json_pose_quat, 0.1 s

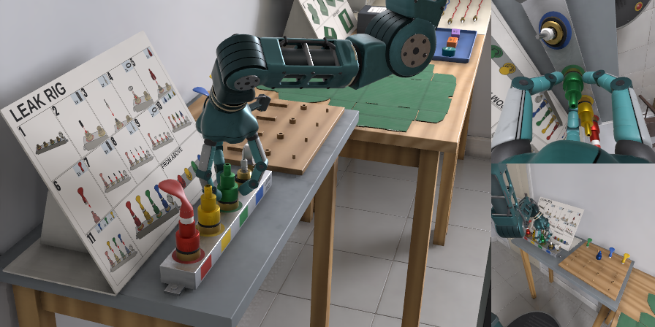R 420 113 55, 0 1 -100, -46 89 0, 38, tips 0 -27 151, 23 13 151, -24 14 152. Base. Camera 262 1167 605, 11 -90 -43, -99 -12 0
{"arm": {"position": [0.420, 0.113, 0.055], "rotation": [0.001, -0.235, 0.972, 0.003], "gripper": 0.038, "thumb": [0.000, -0.027, 0.151], "index": [0.023, 0.013, 0.151], "middle": [-0.024, 0.014, 0.152]}, "base": [0.000, 0.000, 0.000]}

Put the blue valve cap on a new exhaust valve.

{"arm": {"gripper": 0.042, "thumb": [0.000, -0.029, 0.152], "index": [0.024, 0.014, 0.151], "middle": [-0.025, 0.015, 0.153]}}
